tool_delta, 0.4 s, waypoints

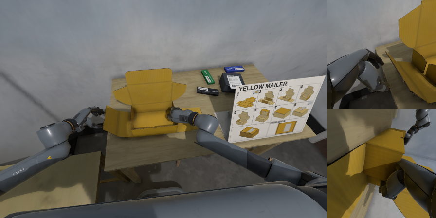R 64 611 427, -14 48 87, -99 -2 -15, 0, tips 16 42 107, 25 56 108, 6 45 63, -14 43 57. L -322 589 357, 42 88 24, 18 18 -97, 57, tips 17 -10 124, 27 -84 125, 6 -83 124, -16 -83 120. Base. Head -6 54. Camera 663, 0 81 58, 100 0 0

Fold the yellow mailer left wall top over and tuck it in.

R507499501500496498500t506518487i499483488m500500501r500500500 L507506555498500498501t500500500i500501500m500500500r500500500 B500500500
